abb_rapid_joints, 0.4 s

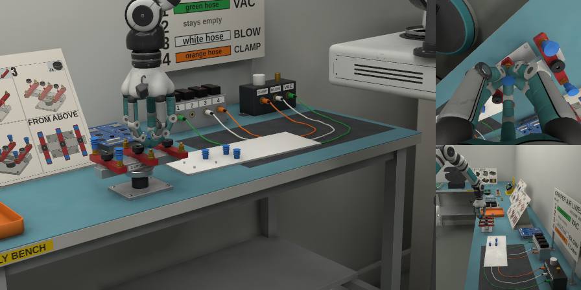R joints -50 44 93 1 43 56, 432 450 1005, -1 1 -100, 99 -12 -1, 12, tips 0 -13 147, 13 -4 146, 8 12 146, -9 12 146, -14 -4 146. Torso joints 833. Camera -722 1301 1399, 71 -64 -28, -67 -74 -3
MoveAbsJ [-49.9,44.2,92.6,1.2,42.8,56.0], vmax, fine, tool0;
g_MoveTo 12.1;
Set_thumb [0.0,-13.4,146.7];
Set_index [12.6,-4.3,146.1];
Set_middle [8.0,11.9,145.8];
Set_ring [-8.7,11.5,146.2];
Set_little [-13.6,-3.9,145.7];
Set_torso [833.1];

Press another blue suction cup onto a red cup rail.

MoveAbsJ [-49.8,45.7,92.3,1.8,41.5,55.5], vmax, fine, tool0;
g_MoveTo 0.0;
Set_thumb [0.0,1.9,136.9];
Set_index [-6.1,1.9,133.8];
Set_middle [-4.7,-4.3,132.8];
Set_ring [3.5,-4.9,133.6];
Set_little [6.3,0.3,132.8];
